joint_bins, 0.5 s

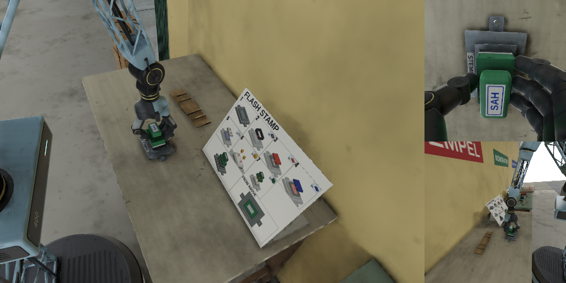R joints -43 37 -6 126 13 17 15, 467 312 866, 1 0 -100, 98 19 1, 44, tips 0 -35 175, 30 32 178, 0 32 178, -30 32 177. Torso joints 554. Base. Camera 423 -394 1616, 24 62 -75, 96 -28 8

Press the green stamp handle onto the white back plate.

126 127 126 128 127 129 129 49 128 128 128 128 128 128 128 128 128 128 128 128 128 128 128 128
